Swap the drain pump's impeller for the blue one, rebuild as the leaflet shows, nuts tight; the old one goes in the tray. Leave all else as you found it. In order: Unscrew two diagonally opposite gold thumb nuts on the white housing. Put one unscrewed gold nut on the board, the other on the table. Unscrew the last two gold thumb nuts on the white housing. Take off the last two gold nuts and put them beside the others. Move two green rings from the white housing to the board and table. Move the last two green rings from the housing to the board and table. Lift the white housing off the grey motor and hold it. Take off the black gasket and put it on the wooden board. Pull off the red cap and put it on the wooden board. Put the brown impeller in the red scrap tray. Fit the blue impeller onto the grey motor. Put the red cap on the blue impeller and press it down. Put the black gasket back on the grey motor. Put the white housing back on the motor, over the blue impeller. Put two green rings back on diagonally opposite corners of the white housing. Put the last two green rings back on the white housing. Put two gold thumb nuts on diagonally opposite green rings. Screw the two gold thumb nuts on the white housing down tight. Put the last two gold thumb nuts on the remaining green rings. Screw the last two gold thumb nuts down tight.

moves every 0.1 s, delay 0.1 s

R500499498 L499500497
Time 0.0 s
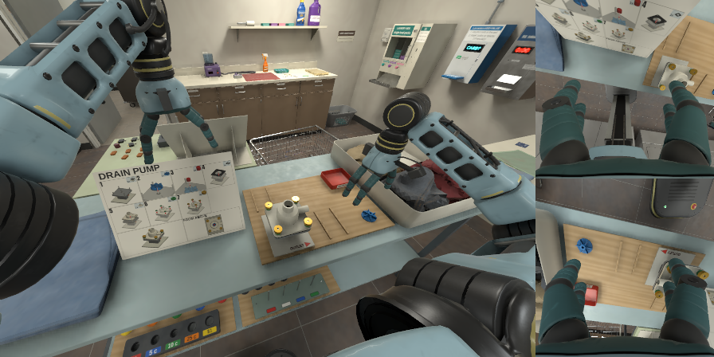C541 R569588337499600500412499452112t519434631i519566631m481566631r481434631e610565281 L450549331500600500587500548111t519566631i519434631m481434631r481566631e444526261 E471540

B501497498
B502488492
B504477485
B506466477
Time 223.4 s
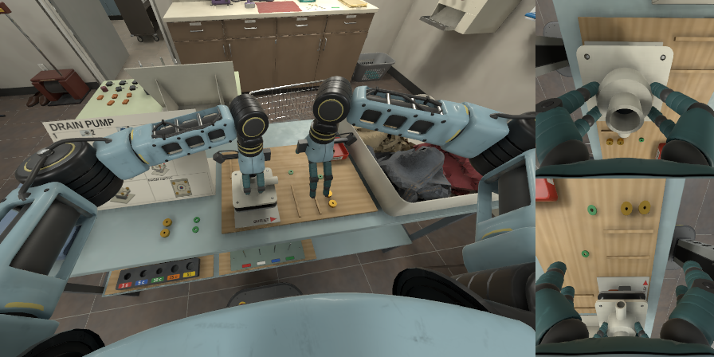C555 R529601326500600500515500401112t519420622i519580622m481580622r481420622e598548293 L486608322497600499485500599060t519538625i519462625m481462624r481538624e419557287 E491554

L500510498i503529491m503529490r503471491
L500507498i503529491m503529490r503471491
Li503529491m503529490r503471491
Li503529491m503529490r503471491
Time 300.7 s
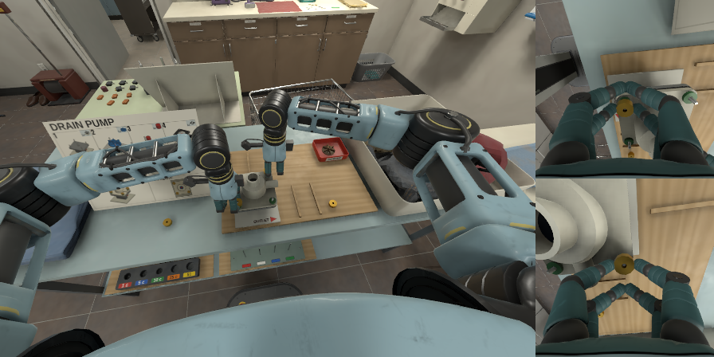C555 R502613336500600501495499600023t518480630i519519631m481507627r481494627e572554306 L470614306500600500495500600000t519509628i519494627m481482631r481519631e400559277 E491554

R497500506500451500500t500494500i500507500m500512502r500488502 L502500491500452500500m500492500r500507500e501502500
R496500509500433500500t501494500i500504500m500513503r500486503 L504500489500434500500m500495500r500504500
R494499509500427500500t500499500m500512503r500487503 L506499489500427500500m500499500r500501500
R492499507500426500500m500508502r500491502e487497503 L509499491500425500500
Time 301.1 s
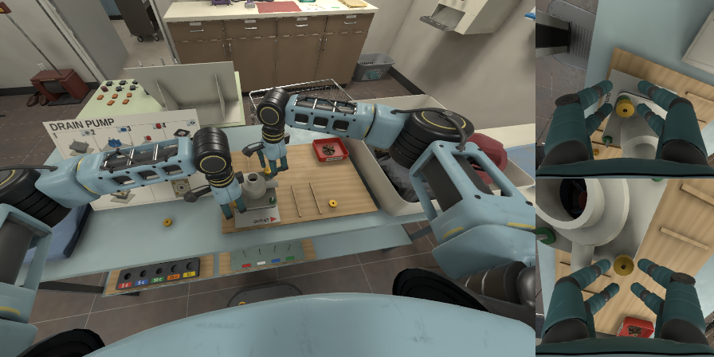C555 R501613339500600500442500582035t518473630i519525631m481518629r481482629e571554307 L471614304500600500443500582032t519525631i519476631m481474631r481526631e400560277 E491554

R490500505501425500500m500505502r500495502e487496503 L510500493500425500500
R489500503501425500500e486495503 L512500495500425499500
R489500501501429500500t500500501 L511500497500429499500
R492498499500450500500m500501500 L508500498500450499500
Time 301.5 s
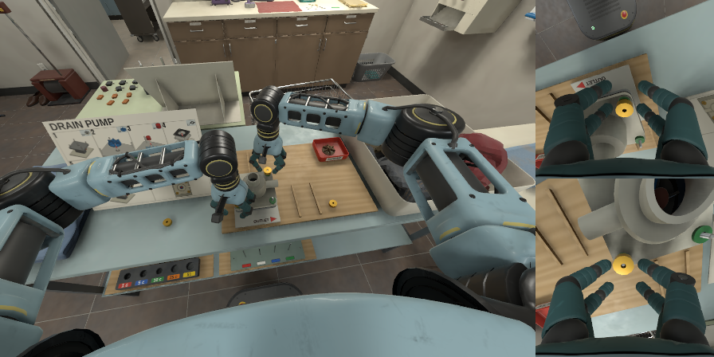C555 R498613341500600500400500507033t518475630i519525631m481524631r481476631e567553307 L475614301500600501400500507033t519525631i519475631m481475631r481526631e402563278 E491554

R496499499500474500500 L504500499500474500500
hold
hold
hold
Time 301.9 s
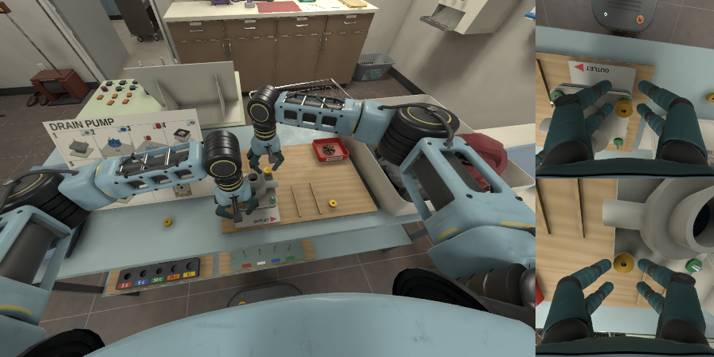C555 R496613341500600500404500474034t518475631i519525631m481525631r481475631e565553308 L476614301500600500404500473033t519525631i519475631m481475631r481526631e404565279 E491554

R501499498t500507499i500495500m500494500r500506500 L501499500t500495500i500506500m500506500r500494500
R502498497501500501500t500513499i500489500m500488500r500512500 Lt500489500i500512500m500512500r500488500
Rt500513500i500489500r500512500 Lt500489500i500512500m500512500r500488500
Rt501500500i500497500m500498500r500502500 Lt500498500i500503499m500503499r500497499
Rt501508496i500485494m500489495r500511495 Lt500496497i500511495m500514494r500486494
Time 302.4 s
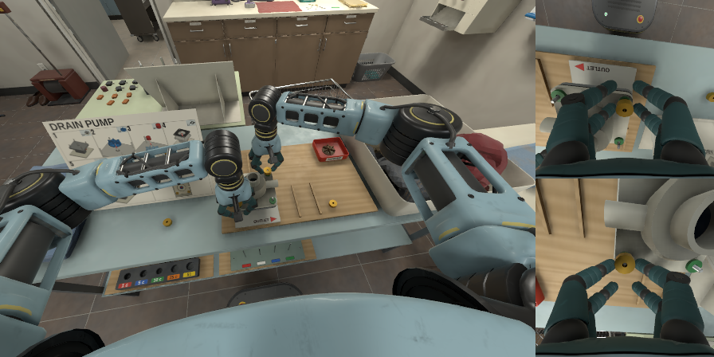C555 R497613341499600500404499474022t518482632i519520632m481516631r481484631e566553308 L477614301500600500404500474015t519516631i519484631m481481632r481520632e404565279 E491554

R500500498500504500500t500518491i500471485m500477487r500523487 L499500499500504500500t500488493i500522488m500527486r500472486
R504500498500525500500t500525487i500463478m500469480r500531480 L496500499500524500500t500480489i500530480m500536478r500464478
R509499498500548500500i500465479m500477485r500522485 L492499498500548500500t500485492i500522485
R511499497499566500500t500527487i500462478m500477485r500523485e508501498 L489499500500566500500t500489494i500516489m500535479r500465479e489490496
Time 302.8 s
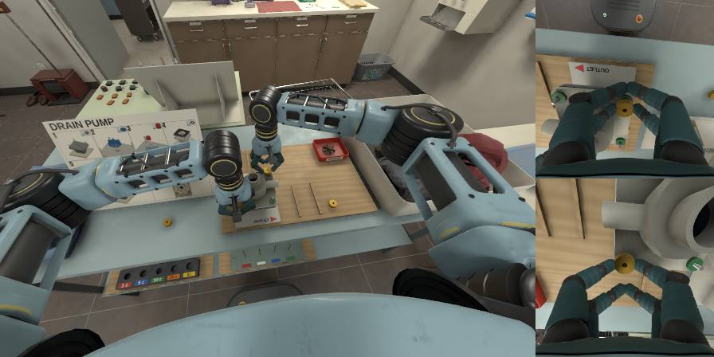C555 R497613340499600501402499481020t518482631i519518631m481506626r481495626e566553307 L476614301500600500402500481000t519508626i519498625m481482631r481518631e404565279 E491554

R511499495499573500500e509500498 L489499502500573500500t500489494e490487497
R510499493499575500500e509500498 L490499505500575500500
R509499491500575500500e509502498 L492499507500575500500
R506499489500575500500e508502498 L494498509500575500500
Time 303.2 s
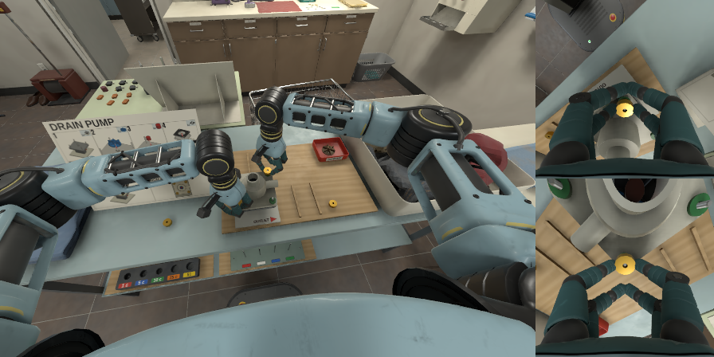C555 R500613339499600501419499559020t518483630i519519631m481505626r481495626e570554307 L472614303501600500419501559000t519508626i519498624m481482631r481518630e401561277 E491554

R504499489500571500500 L496499509500571500500
R502499491499551501500 L498499507501551500500
hold
R500499498500509500500
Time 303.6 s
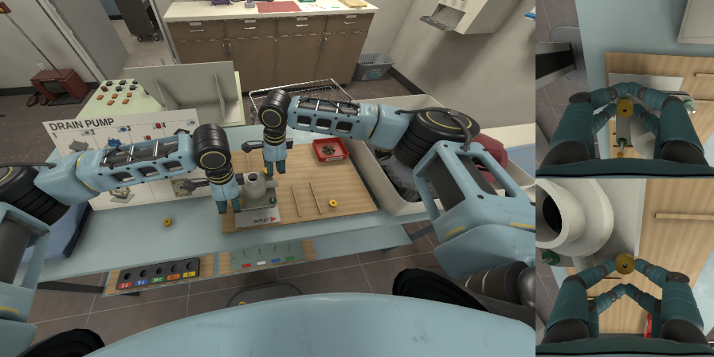C555 R502613336500600501487499599019t518483630i519519631m481505626r481495626e573554306 L471614306500600499487501599000t519508626i519498624m481482631r481518630e400559277 E491554

Rt501524489i500465480m500480488r500520487
Rt501518493i500473487m500487494r500512494
Rm500488494 L501499499500500500500
Rt500517493i500473488m500486493r500513493
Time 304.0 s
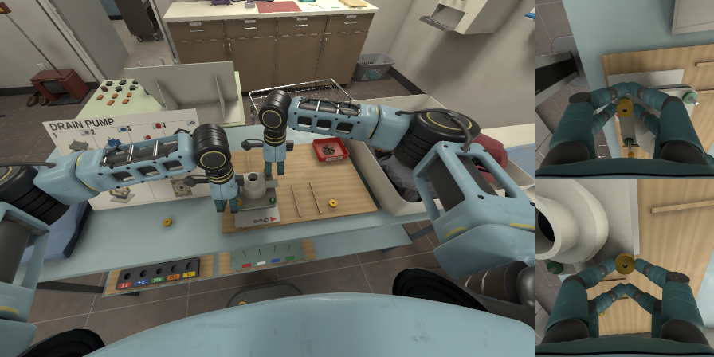C555 R502613336500600501495499600020t518483630i519519631m481506626r481495626e573554306 L471614307500600500495500600000t519508626i519498624m481482631r481518630e400559278 E491554

Rt500508498i500488496m500494497r500506497 Lt500493497i500510494m500529485r500471485
R500499500499500500500t500499500i500501500m500501500r500500499 Lt500505502i500494503m500512495r500488495
R500499501t500498500i500503500m500503500r500498500 L501499500t500515504i500480506m500496500r500504500
R500499501499498500500t500496500i500505500m500504500r500496500 L501499499500498500500t500516504i500478506m500493500r500507500
R499499503500480500500t500494500i500507500m500511502r500488502 L502499496500480500500m500493501r500507501
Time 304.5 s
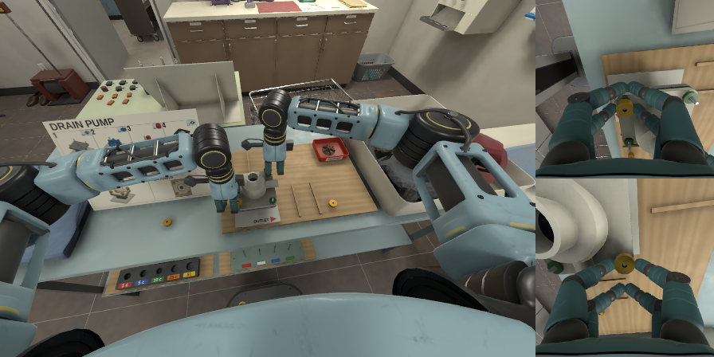C555 R502613336500600500495500600024t518480631i519520631m481508627r481493627e572554306 L471614307500600500495500600004t519514628i519493627m481481631r481519630e400559278 E491554

R498499506500456500500t500494500i500504500m500513503r500486503 L503500492500456500500m500494500
R496500508501436501500t500497500m500512503r500487503e493496502 L504500489500437500500i500496501m500498501r500502501
R494500509501428501500m500509502r500491502 L505500489500428500500
R492499507501425500500t500501500 L508499490500425500500m500501500
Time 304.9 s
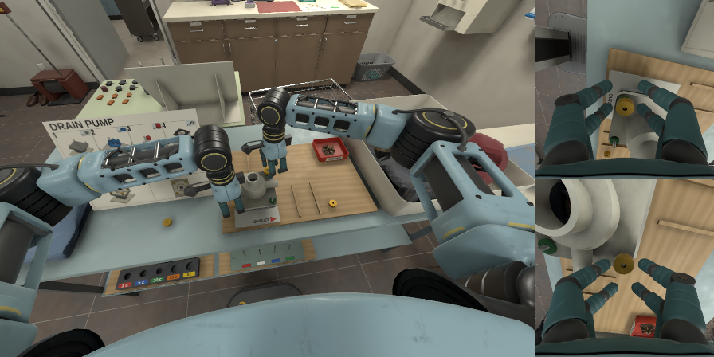C555 R501613338500600500456500590036t518474631i519526631m481519629r481481629e571554307 L471614305500600500456500590033t519525631i519476631m481474631r481526631e400560277 E491554

R491499506500425500500r500497501 L510500492500425500500
R489499503500425500500m500502501 L511500495500425500500e509507504
R489499501500427500500 L511500498500427500500
R491499499501445500500 L508499499500445500500
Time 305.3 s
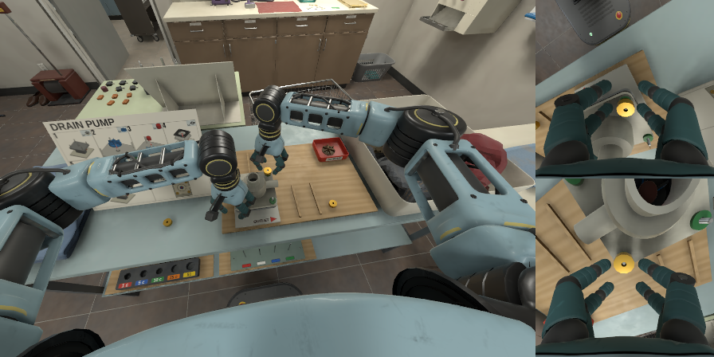C555 R499613341499600500402499522035t518475631i519525631m481524631r481476631e567554307 L474614302500600500402500522034t519525631i519475631m481475631r481526632e403564278 E491554

R495499499501469500500 L505499499500469500500
hold
hold
hold
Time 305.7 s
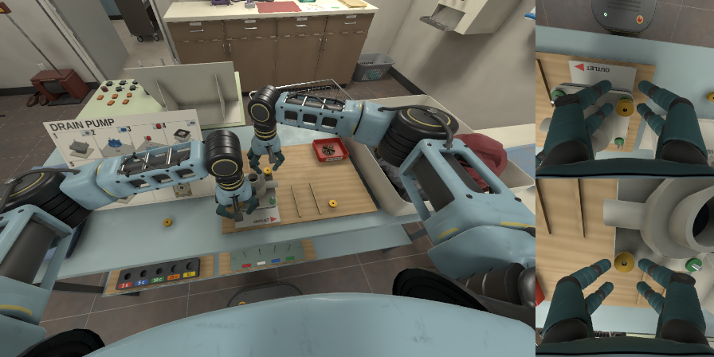C555 R496613341499600500404499473035t518475631i519525631m481525631r481475631e565554308 L477614302500600500404500473034t519525631i519475631m481475631r481526632e405565279 E491554

R501500498t500504500i500496500m500496500r500503500 Lt500497500i500504500m500504500r500495499
R501501497t500512500i500488500m500488500r500512500 L500500498500501499500t500489500i500512500m500512500r500487499
R501501497t500512500i500488500m500488500 Li500512500m500512500r500487500
Rt500506500i500494500m500494500r500506500 Lt500492500i500508500m500508500r500492500
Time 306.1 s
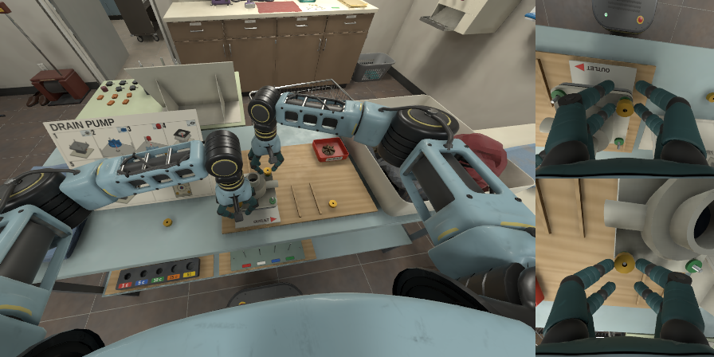C555 R496614341499600500404499473023t518481632i519520631m481519631r481481631e565554308 L477614301500600500404500474021t519519631i519481631m481481631r481520631e405565279 E491554

Rt500509496i500486494m500488495r500511495 Lt500499498i500506497m500509496r500491496
R501500498500505500500t500518490i500472485m500477486r500522487 L499500499500504500500t500492495i500517491m500522489r500478489
R504500498500525500500t500525486i500463477m500469479r500530480e502498500 L496500499500524500500t500484490i500528482m500534479r500465479
R508499498500549500500t500524487m500478484r500522485e507497499 L492500499500548500500t500483491i500526483m500536478r500463478
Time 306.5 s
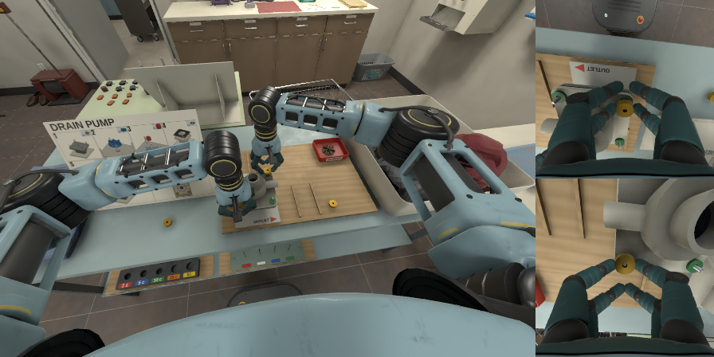C555 R497614341499600500403499477020t518482630i519518631m481505626r481494626e565554307 L476614301501600500403501477000t519511628i519495627m481482631r481519631e404565279 E491554

R511499497500566500500t500526487i500462477m500477485r500523485 L489499501501566500500t500488494i500517488r500464478
R512499496500573500500 L489499503501573500500
R511500493500575500500t501526488 L490499505501575500500
R510500491500575500500e511502497 L491499507501575500500e495489499
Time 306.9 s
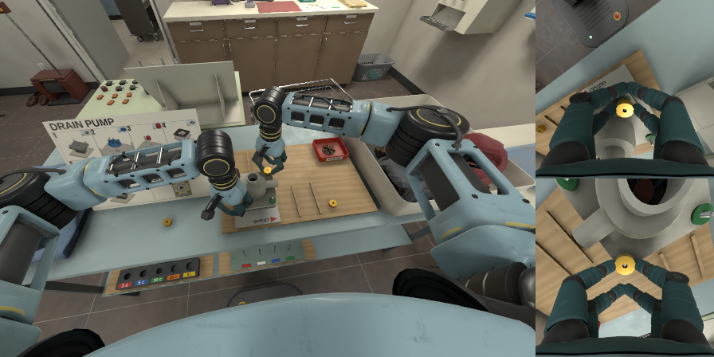C555 R500614340500600501413499550019t518483630i519518631m481505626r481495626e568554307 L473614302501600500413501549000t519508626i519498624m481483631r481518631e401563277 E491554

R508499489500575500500e509500498 L493499509501575500500
R505499489499571500500e507500498 L495499510501571501500
R503499491499550500500 L497499507501550501500
R501499495500526500500 L499498503500527501500
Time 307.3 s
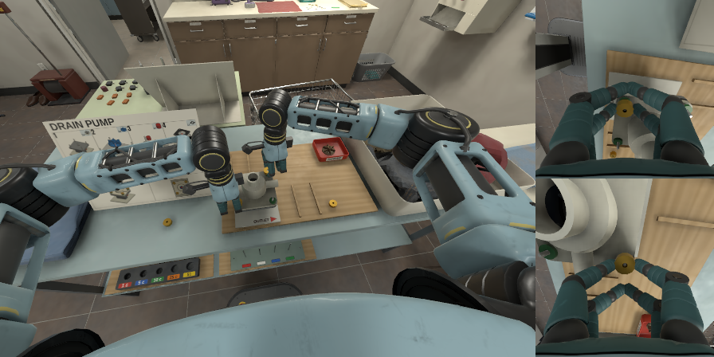C555 R502614337500600501482499598019t519483630i519518631m481505626r481495626e572554306 L471614306501600500481500598000t519508626i519498624m481483631r481518631e400560277 E491554

R501499498500509500500 L500499500500509500500
L500499499
hold
Rt500521491i500468483m500481488r500519489 Lt500489494i500516489r500465479
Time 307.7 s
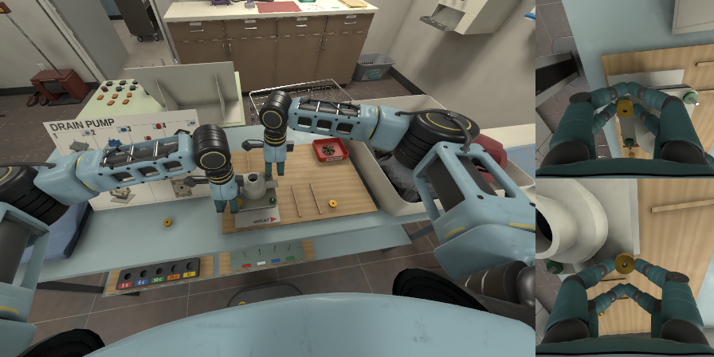C555 R502614336500600500496500600019t519482630i519518631m481505626r481495626e573555306 L470614307500600500495500600000t519508626i519498625m481483631r481518631e400559277 E491554

R500499500t500508497i500487495m500492496r500507496 L501499499t500494497i500509494m500528485r500472485
Rt500499500i500501500m500501500r500499500 L501498499501499500500t500506502i500493502m500510495r500489495
Rt500497500i500503500m500503500r500497500 Lt500515505i500479506m500495500r500504500
R499499500500497500500t500496500i500505500m500505500r500496500 L501499499500497500500t500516504i500478506m500492500r500507500
R499499503500477500500t500494500i500507500m500512502r500489502 L502499496500478500500t500511503m500492501r500507501
R498500506500453500500t500494500i500504500m500514503r500487503 L503499492500454500500m500495500r500505500
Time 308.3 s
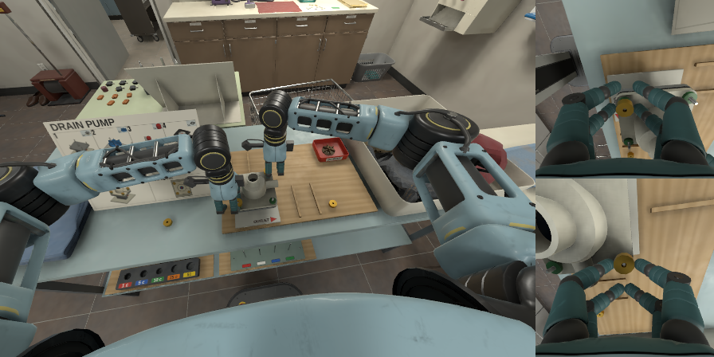C555 R502614336500600500495500600026t519478631i519521631m481508627r481491627e573555306 L471614307500600500494500600021t519521630i519483629m481479631r481521631e400559277 E491554

R496500507500435500500t500498500m500513503r500488503 L505500489500435500500m500498500r500502500
R494500507500428500500m500509503r500491503e489496503 L507500489500427500500
R492499506500426501500 L509500491500425499500m500501500r500499500
R490499506501425501500m500503501 L510500493500425499500
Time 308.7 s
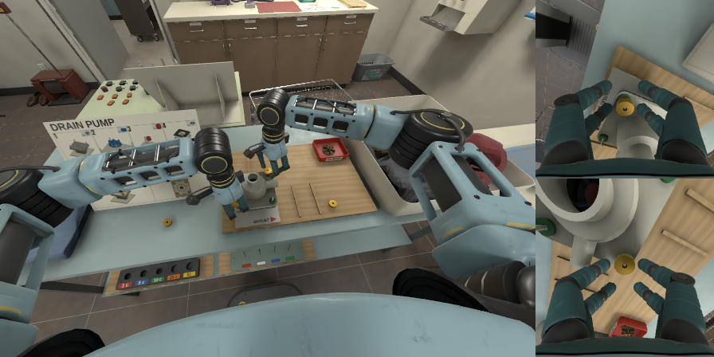C555 R501614339500600500436500576035t519474631i519525631m481522630r481478630e570555307 L472614304500600500435500576033t519525631i519475631m481474631r481526631e401561277 E491554

R489499503501425501500 L511500496500425499500e509507504
R488499501501428500500r500499500 L512500498499428500500
R491499499501447500500 L509499499500448500500
L505499499500472500500
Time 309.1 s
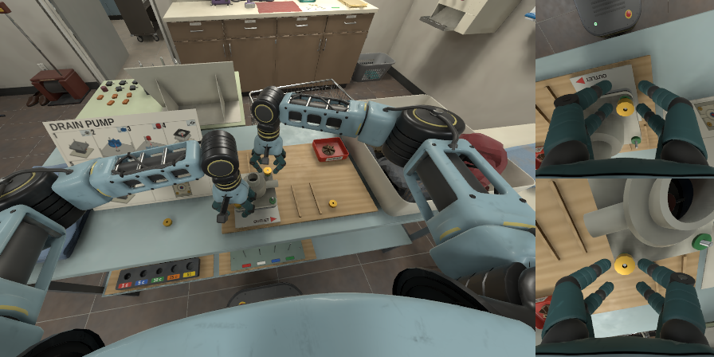C555 R498614341499600500400499498034t519475631i519525631m481525631r481476631e566554307 L476614302500600501400500498033t519525631i519475631m481475631r481525631e404564279 E491554

R499500498500490500500
hold
hold
R499499499t500504500i500495500m500496500r500504500 L499500498500500499500t500495500i500504500m500505500r500495500
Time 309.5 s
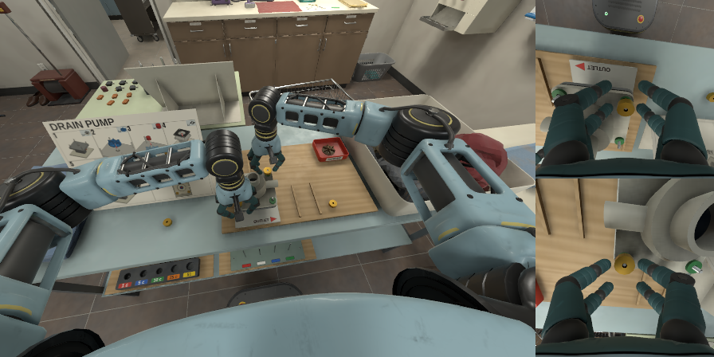C555 R496614341499600500404499473034t519475631i519525631m481525631r481475631e565554308 L477614302500600501404500473033t519525631i519475631m481475631r481525631e405565279 E491554

Rt500511500i500488500m500488500r500512500 Lt500488500i500511500m500512500r500488500
R499498500t500511500i500488500 L498500498t500488500i500511500m500512500r500488500
Rt500506500i500493500m500492500r500508500 Lt500494500i500510500m500507500r500498500
Rt500508496i500486494m500490495r500510495 Lt500496500i500504500m500499499r500502499
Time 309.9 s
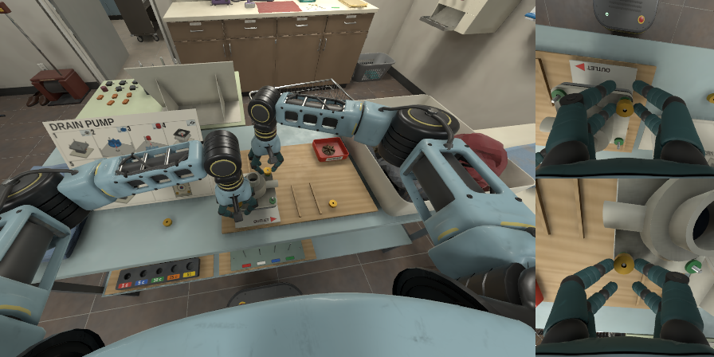C555 R496613341499600500404499473023t519480632i519519632m481516631r481483631e565554308 L477614301501600500404501473016t519515631i519483631m481481632r481520632e404565279 E491554

R500500499500504500500t500518491i500472485m500478487r500522487 L499500499500504500500t500498499i500501500m500505498r500495498
R503500499500525499500t500519491i500471484m500478487r500522487e500499500 L496500499500525500500t500492497i500508496m500515495r500484495
R507499499500548499500t500512495i500481491m500494496r500506496 L492500498500548500500t500485492i500521489m500528487r500472488
R511499497500566500500t500510496i500485493m500498499r500502499e509497499 L489500500500566500500t500479488i500531480m500539477r500461478
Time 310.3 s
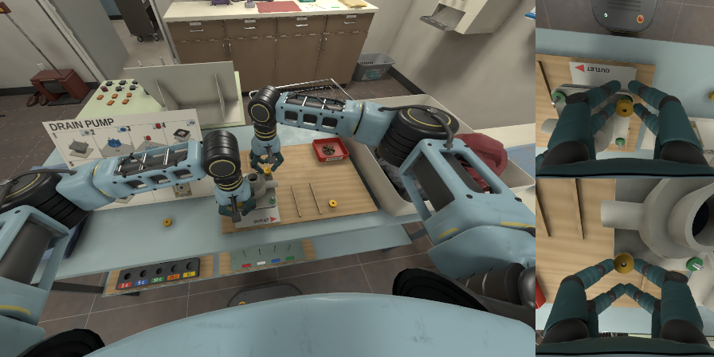C555 R496614341499600500402499481020t519481630i519517631m481505626r481495626e565554307 L476614301501600500402501481006t519511630i519488630m481481632r481519631e403564278 E491554

R512499494501573500500t500513495i500481491m500494497r500506497e512500498 L489499501500573501500t500482489i500527481m500540475r500460476
R511498492500575500500t500516494i500477489m500490495r500510495e511502498 L490499505501575501500t500484490i500525482
R509498491500575500500t500518493i500473487m500486493r500514493e509504498 L492499507501575500500i500525483
R507499489500575500500t500520491i500470483m500484490r500516490e508503498 L494499508501575500500
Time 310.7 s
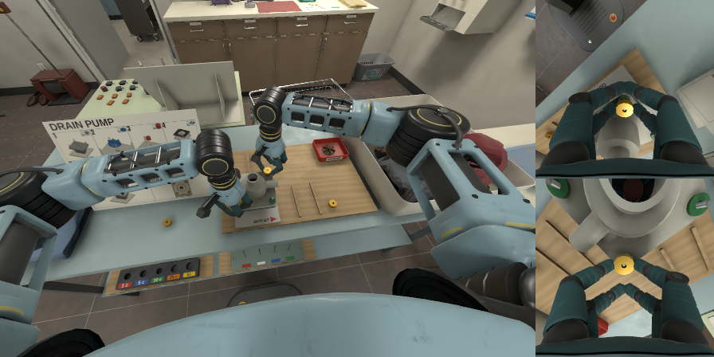C555 R500614340500600501419499559021t519481630i519518631m481506626r481494626e569554307 L472614302501600500419501558000t519505627i519495627m481482631r481518631e401562277 E491554

R504499488500571500500t500523490i500467481m500481488r500519488e507502498 L496499509500571500500
R502499490500550500500t500524489i500466479m500480486r500520486 L498499506500550500500m500539476
R501498494500527500500 L499499503501526500500
Rm500480487r500520487 L500499500501509500500
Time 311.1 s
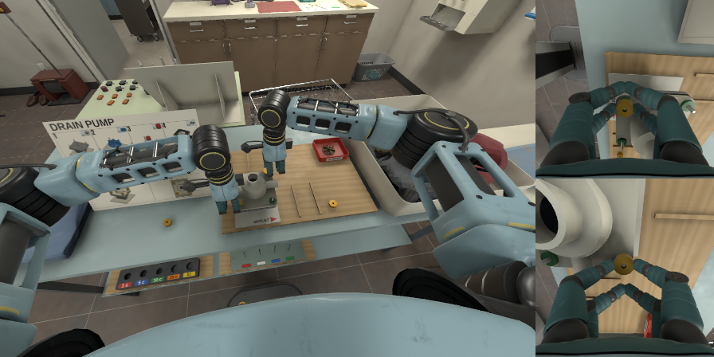C555 R502614336500600501487499599020t518481630i519517630m481505626r481495626e572555306 L471614306501600499487501599000t519505627i519495627m481482631r481518631e400559277 E491554

hold
hold
hold
R499499499500499501500t500518493i500473486m500485491r500515491 L500499498r500461477
R498499499t500506498i500490496m500495497r500505497 L499500498500499501500t500492495i500516490m500530484r500470484
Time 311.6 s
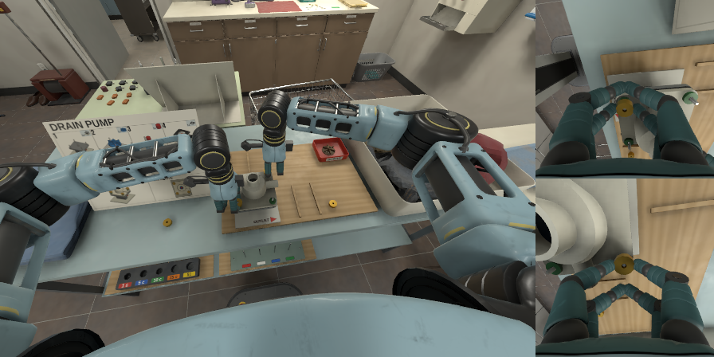C555 R502614336501600501495499600020t518481630i519517630m481505626r481495626e572555306 L471614306501600500495500600000t519505627i519495627m481482631r481518631e400559277 E491554

R498499499499499501500t500499500i500501500m500501500r500499500 Lt500508501i500496500m500510495r500490495
R499499500500495501500t500497500i500503500m500503500r500497500 L500500497500496500500t500518504i500482504m500494500r500505500
R498499503500475500500t500496500i500504500m500504500r500496500 L501500494500475500500t500518504i500480504m500492500r500507500
R497499507500451500500 L502500491500452500500m500492500r500506500
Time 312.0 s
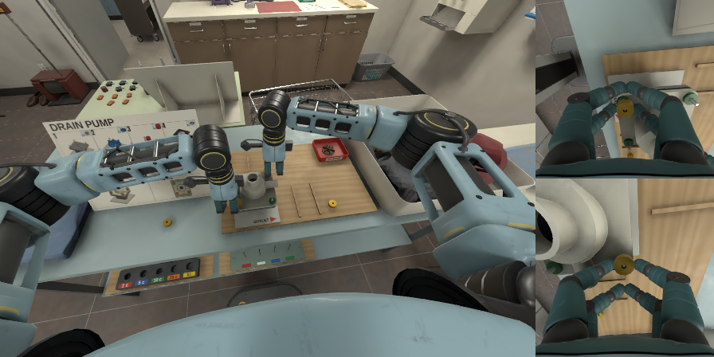C555 R501614336500600500493500600025t518479630i519520631m481507626r481493626e572555306 L470614306500600500493500600004t519512629i519491628m481481631r481520631e400559277 E491554

R496499509500434500500e489498503 L505500490500434500500m500495500r500505500
R494499509500427500500t500500501i500503500m500509503r500491503e488497503 L507500490500427500500m500498500r500501500
R492499507501426501500t500500501m500512504r500488504e488496503 L509500491500425500500
R490500505501425501500t501499501m500511504r500489504e487497503 L510499493500425500500m500501500
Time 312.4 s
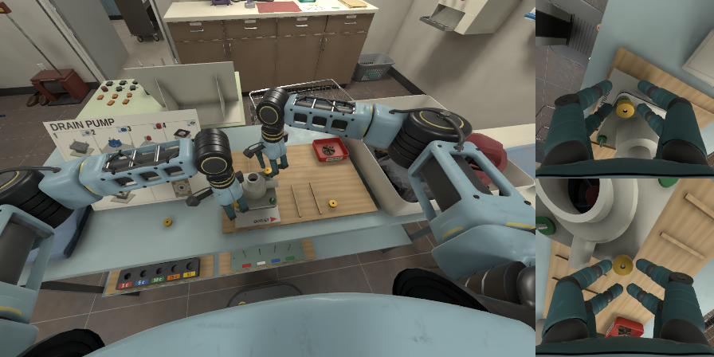C555 R500614339499600500433500574030t518476630i519523631m481511627r481489627e570554307 L472614303500600500433500574032t519525631i519476631m481474631r481526631e400562277 E491554

R489500503501425500500m500507502r500493502 L511499495500425500500
R489500501501429500500 L511499497500429500500e509507504
R492499499501450500500m500503501r500497501 L508499499500450500500
R496500499500474500500 L504500499500474500500
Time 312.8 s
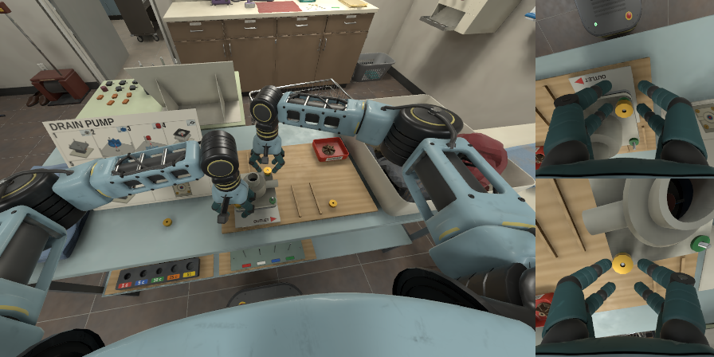C555 R497614341499600500400499495033t519475631i519524631m481522630r481478630e565553308 L475614301500600500400500495033t519525631i519475631m481475631r481525631e403564278 E491554

R499500499500491500500m500502501r500498501
Rm500502500r500498500
hold
Rm500501500r500499500
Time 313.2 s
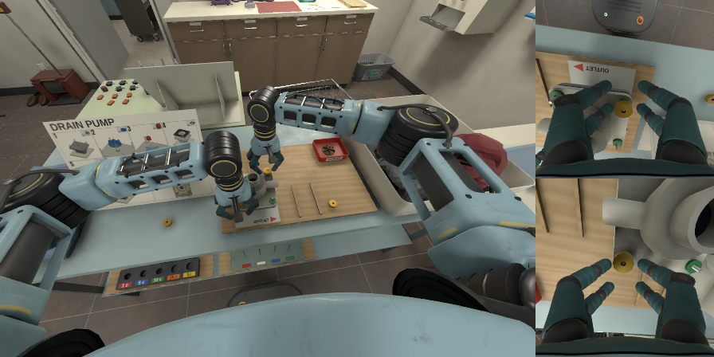C555 R496614341499600499404499472033t519475631i519524631m481524631r481476631e564553308 L476614301500600500404500472033t519525631i519475631m481475631r481525631e404565279 E491554

Rt500506500i500495500m500494500r500506500 Lt500493500i500505500m500506500r500494500
R501499498501501500500t500512500i500489500m500488500r500511500 L501499500t500487500i500511500m500512500r500488500
R502498497501502500500t500512500i500489500m500488500r500512500 L501499500501501500500t500488500i500511500m500512500r500488500
R502498496t500502499i500498499m500498499r500502499 Lt500494500i500510501m500499500r500495500
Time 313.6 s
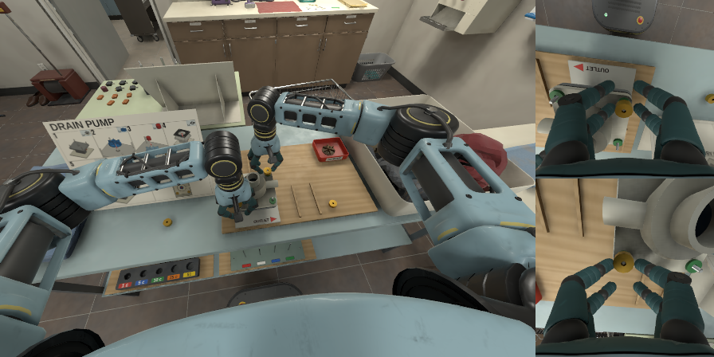C555 R496614341499600500404499473023t519481632i519519631m481518631r481482631e564553308 L476614301500600500404500473018t519516632i519481631m481480632r481519631e404565279 E491554

R501499497t500510495i500485493m500488494r500513494 Lt500497499i500504500r500500499
Rt500520490i500470484m500476486r500525486 L500500499500501499500t500497499i500502499m500507498r500493498
R501499498500505500500t500525487i500464479m500470481r500530481 L500499499500505500500t500489495i500513493m500521493r500480492
R505499497500525500500m500479486r500521486 L496499499500525500500t500482490i500525485m500533484r500468484
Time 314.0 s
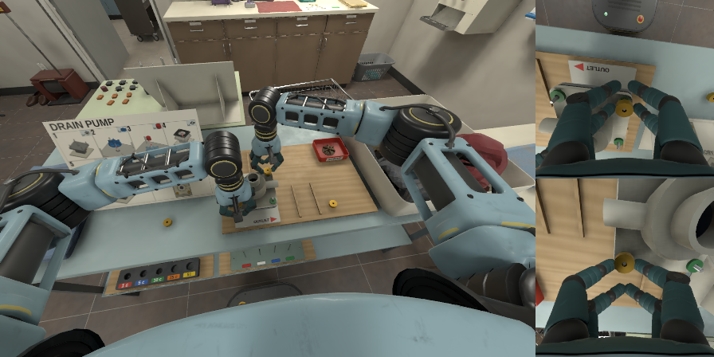C555 R496614341499600501403499474020t519482631i519518630m481506626r481495626e566553307 L477614301500600500403500474006t519510631i519488630m481480631r481519632e404565278 E491554

R508498496500549500500t500526487i500463478m500477485r500522485 L492499499500549500500t500478487i500531479m500540476r500459475
R511498494499566500500t500525488m500477486r500522486e510501498 L489499500500566500500t500482489i500526482
R511499492499573500500e510500498 L489499502500573500500t500483490m500539476
R510499490499575500500e510500498 L490499505501575500500
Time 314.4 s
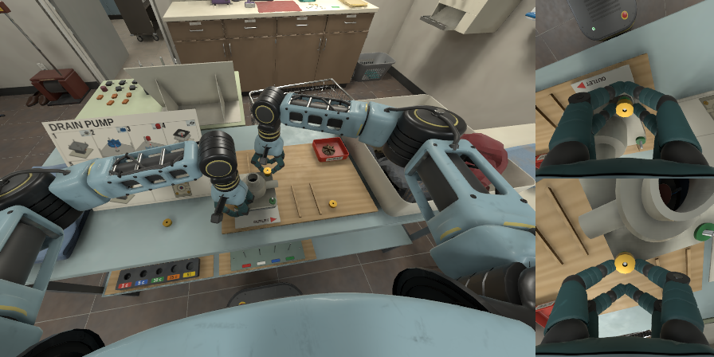C555 R499614340499600501404499529019t518483630i519518630m481505626r481495626e568554307 L474614301501600500404501529000t519504627i519494627m481482631r481518631e402563277 E491554

R508499489500576500500 L491499507501576500500
R505498487500576500500 L494499509501576500500
R503498487500571501500 L496498509500571500500e500490502
R500498490499551501500 L498499507500550500500
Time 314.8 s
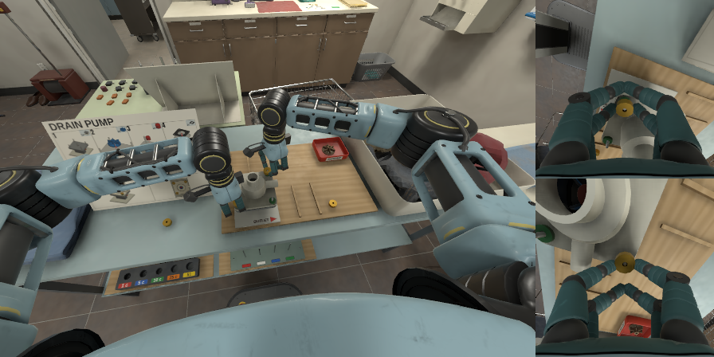C555 R502614338500600501463499593019t518483630i519518630m481505626r481495626e571554306 L471614305500600500463500593000t519504627i519494627m481482631r481518631e400561277 E491554

L499499503501527500500m500539476
R498498497
hold
hold
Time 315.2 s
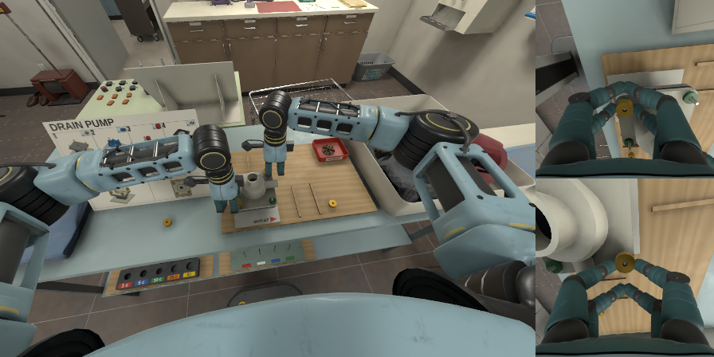C555 R502614336500600501495499600019t518483630i519518630m481505626r481495626e572555306 L470614307500600500495500600000t519504627i519494627m481482631r481518631e400559277 E491554

R496498499t501519492i499470485m500483489r500518489 L500499499500500500500t500484490i500525483r500461476
R495498500t500507498i500489496m500494497r500506497 L499499499t500492495i500516490m500530484r500470484
Rt500499500i500501500m500501500r500499500 Lt500508501i500497500m500510495r500490495
R495499500501496500500t500497500i500503500m500503500r500497500 L499499498500496500500t500519503i500482503m500495499r500505499
R495499503501476500500t500496499i500505500m500505500r500495500 L501499495500475500500t500519504i500481504m500493500r500507500
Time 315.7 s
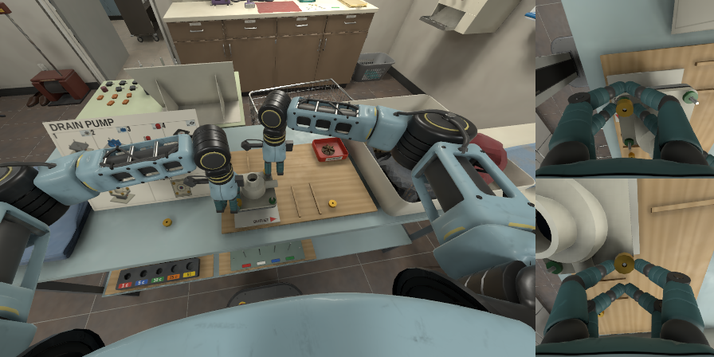C555 R502614336500600500495500600023t517480631i519520631m481506627r481493627e572555306 L470614307500600500495500600000t519508628i519494627m481481631r481519631e399559277 E491554

R496499506501452500500t501494499i500507500m500513502r500488502 L502499491500451500500m500493500r500507500
R496499509500434500500t501494500i500504500m500514503r500486503e492497502 L505499488500434500500t500505501
R495499509500427500500t501497501m500512504r500488504e489496503 L507499488500427500500m500498500r500502500
R491499507500425500500t501500501m500508503r500492503e487495503 L509499490500425500500i500498500
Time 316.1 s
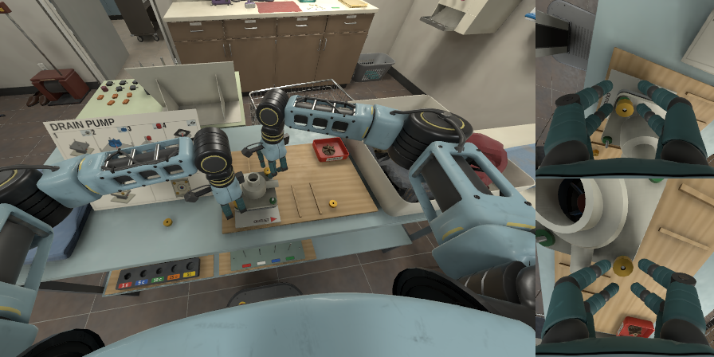C555 R500614339500600501443499582035t518474630i519525631m481518629r481482629e571555307 L471614304500600500443500582032t519525631i519476631m481474631r481526631e400560277 E491554

R489499505500425500500e486496503 L510500493500425500500m500501500r500499500
R488499503501425500500t500501500 L511500496500425499500
R489499501501429500500m500502500r500498500 L511500498500429499500
R492499499501450500500 L508499499500450499500e507504503
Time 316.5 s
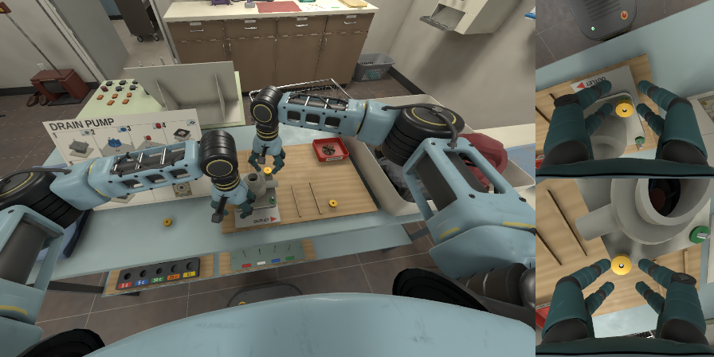C555 R497613341499600500400499507035t519475631i519525631m481524631r481476631e566553308 L475614301500600500400500507033t519525631i519475631m481475631r481525631e403563278 E491554

R496500499500474500500 L505500499500474500500
hold
hold
hold
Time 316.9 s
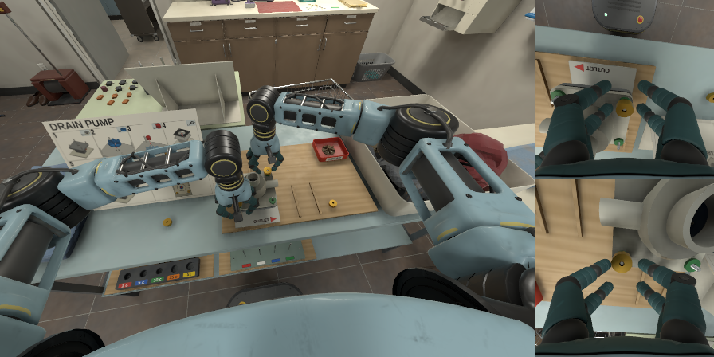C555 R495613341499600500404499474035t519475631i519525631m481525631r481475631e564553308 L477614301500600500404500474033t519525631i519475631m481475631r481525631e404564279 E491554

R502499498t500505500i500495500m500494500r500506500 L500500499500500500500t500494500i500505500m500505500r500494500
R503499497t500512500i500489500m500488500r500512500 Lt500487500i500511500m500511500r500488500
R503499498500500499500m500488500r500512500 Lt500487500i500511500m500511500r500488500
R502499498t500501500i500492501m500496500r500504500 L500499499t500494500i500510500m500510500r500496500
Rt500506497i500491496m500492496r500507496 Lt500497499i500505500m500499499r500501499
